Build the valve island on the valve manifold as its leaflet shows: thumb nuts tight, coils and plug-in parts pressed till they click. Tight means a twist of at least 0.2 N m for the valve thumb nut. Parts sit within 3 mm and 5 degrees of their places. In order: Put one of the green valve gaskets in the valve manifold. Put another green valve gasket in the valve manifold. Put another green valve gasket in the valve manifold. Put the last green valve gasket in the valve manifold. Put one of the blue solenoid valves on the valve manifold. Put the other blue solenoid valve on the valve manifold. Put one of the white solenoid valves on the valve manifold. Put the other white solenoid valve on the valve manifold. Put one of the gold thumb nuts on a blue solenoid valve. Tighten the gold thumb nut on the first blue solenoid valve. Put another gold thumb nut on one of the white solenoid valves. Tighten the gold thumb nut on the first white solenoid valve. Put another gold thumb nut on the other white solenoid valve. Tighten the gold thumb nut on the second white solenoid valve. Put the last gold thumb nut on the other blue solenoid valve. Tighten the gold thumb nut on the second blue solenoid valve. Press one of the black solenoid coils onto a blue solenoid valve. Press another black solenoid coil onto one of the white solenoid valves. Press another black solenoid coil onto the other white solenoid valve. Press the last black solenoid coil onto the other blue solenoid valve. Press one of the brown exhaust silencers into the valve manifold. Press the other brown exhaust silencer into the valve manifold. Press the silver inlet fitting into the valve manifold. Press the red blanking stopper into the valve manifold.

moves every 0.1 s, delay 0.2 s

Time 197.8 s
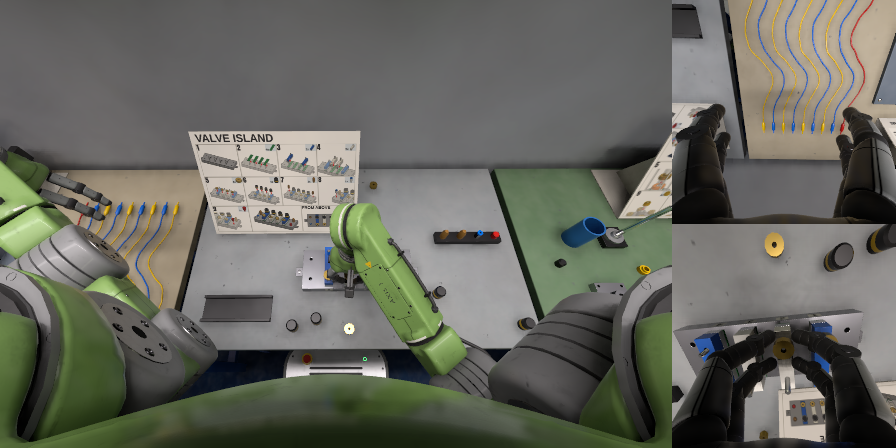C562 R508669303501600501400501496017t519484647i518516646m482517647r482484647e551623241 L355626325500600500400500501126t518574647i518426647m482426647r482574647e411590278 E500562

R501499500501446500500
R501499499500445500500
R501500498500445500500e500497500
R501500499500445501500
R501499499501446500500
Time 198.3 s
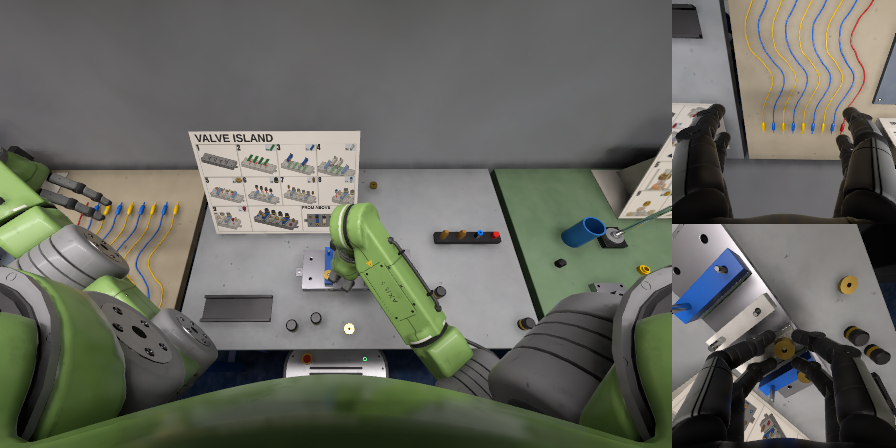C562 R508669303500600501452501412017t519484647i518516646m482517647r482484647e552618241 L355626325500600500400500501126t518574647i518426647m482426647r482574647e411590278 E500562

R501499499501446500500
R501500499500445500500
R501500500500445500500
R501500499500446501500
R501499499500445501500
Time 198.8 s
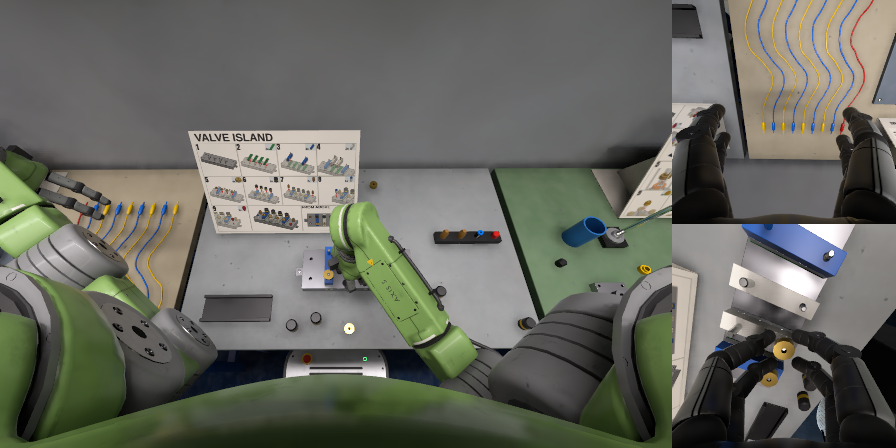C562 R508669303499600500552501414017t519484647i518516646m482517647r482484647e552614240 L355626325500600500400500501126t518574647i518426647m482426647r482574647e411590278 E500562

R501499499501445500500
R501499499501446500500
R501500499500446500500
R501501499500445501500
R501502499500446501500
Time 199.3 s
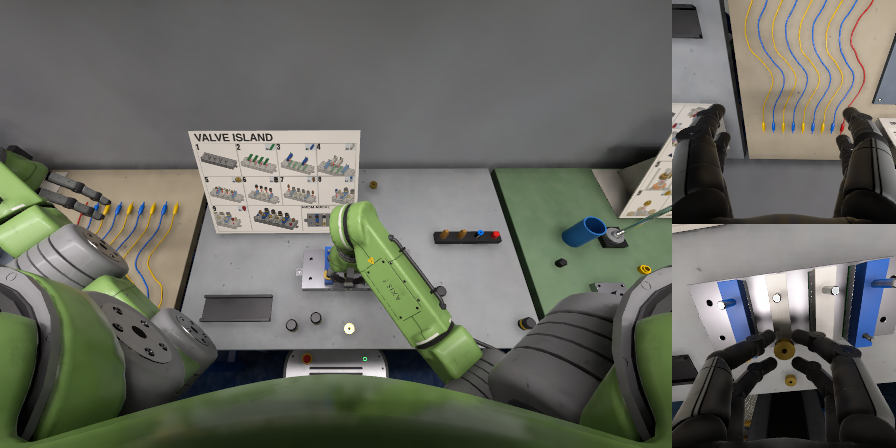C562 R508669303499600499600501501017t519484647i518516646m482517647r482484647e552611240 L355626325500600500400500501126t518574647i518426647m482426647r482574647e411590278 E500562

R502502499500453500500
R501501499501462500500
R501501499501478500500
R501500499
hold
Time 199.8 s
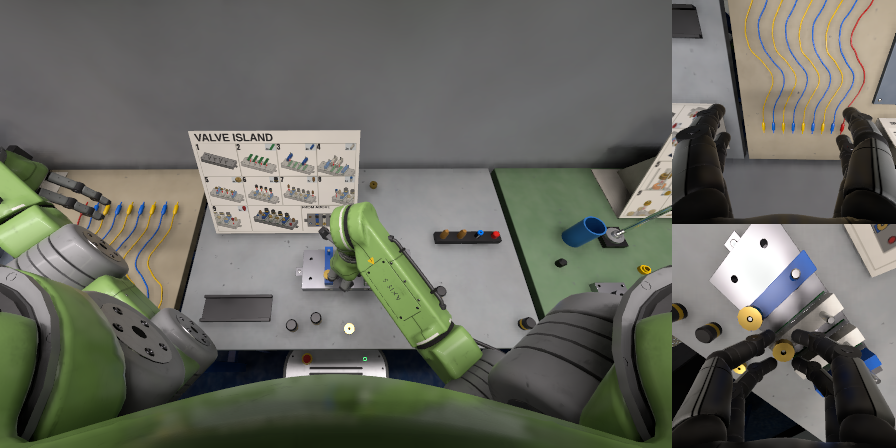C562 R508670303500600499560501580017t519484647i518516646m482517647r482484647e552611240 L355626325500600500400500501126t518574647i518426647m482426647r482574647e411590278 E500562

hold
Rt500503500i500498500m500497500r500503500
Rt500505500i500496500m500495500r500505500
Rt500505500i500496500m500495500r500505500
Rt500505500i500496500m500495500r500505500
